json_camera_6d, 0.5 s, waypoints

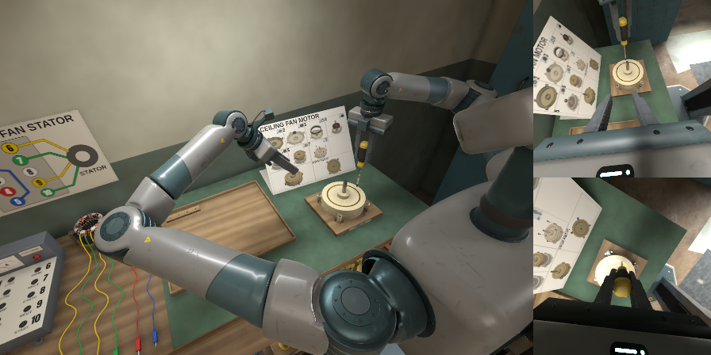R 342 -76 910, 9 77 63, 68 42 -60, 29. L 74 -39 823, 64 37 67, 43 55 -72, 46. Base. Camera 775, -8 -77 -63
{"right": {"position": [0.342, -0.076, 0.910], "rotation": [0.724, -0.484, 0.491, 0.684, 0.416, -0.599], "gripper": 0.029}, "left": {"position": [0.074, -0.039, 0.823], "rotation": [0.635, -0.747, -0.196, 0.427, 0.551, -0.717], "gripper": 0.046}, "base": [0.000, 0.000, 0.000]}

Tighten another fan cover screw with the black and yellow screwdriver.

{"right": {"position": [0.322, -0.100, 0.942], "rotation": [-0.318, -0.586, 0.745, 0.945, -0.264, 0.195], "gripper": 0.000}, "left": {"position": [0.073, -0.038, 0.823], "rotation": [0.645, -0.738, -0.198, 0.422, 0.560, -0.713], "gripper": 0.046}, "base": [0.000, 0.000, 0.000]}
